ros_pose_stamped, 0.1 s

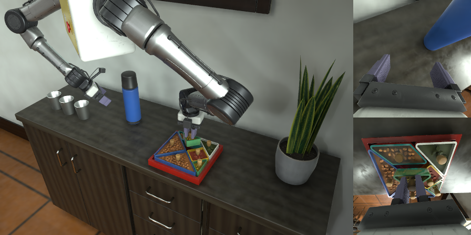R 281 -159 960, 0 0 -100, 69 -73 0, 18. L 27 278 973, 64 0 -77, 0 -100 0, 94. Base. Camera -176 -1041 1719, 34 75 -56, 91 -42 -2
right_pose: {position: {x: 0.2812, y: -0.1586, z: 0.9602}, orientation: {x: 0.929, y: 0.370, z: -0.003, w: 0.001}}
right_gripper: {position: 0.0179}
left_pose: {position: {x: 0.0269, y: 0.2777, z: 0.9728}, orientation: {x: 0.940, y: -0.001, z: 0.341, w: 0.002}}
left_gripper: {position: 0.0940}
base: {forward: 0.0000, left: 0.0000, turn_left: 0.000}

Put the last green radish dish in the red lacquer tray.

right_pose: {position: {x: 0.2813, y: -0.1578, z: 0.9581}, orientation: {x: 0.929, y: 0.370, z: -0.003, w: 0.001}}
right_gripper: {position: 0.0001}
left_pose: {position: {x: 0.0269, y: 0.2777, z: 0.9731}, orientation: {x: 0.940, y: -0.001, z: 0.342, w: 0.002}}
base: {forward: 0.0000, left: 0.0001, turn_left: 0.000}
